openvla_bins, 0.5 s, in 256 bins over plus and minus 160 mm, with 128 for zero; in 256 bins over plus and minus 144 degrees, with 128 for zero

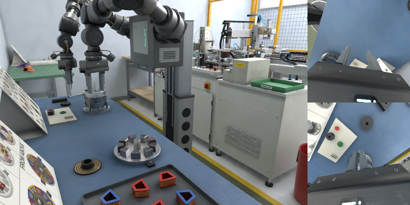R -450 -111 1178, 1 95 30, 10 -30 95, 8. L -239 -55 911, 0 96 29, -61 23 -76, 50. Base. Camera 390, -1 -95 -30

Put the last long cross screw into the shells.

174 123 88 127 96 118 0 128 128 128 128 128 128 115 128 128 128
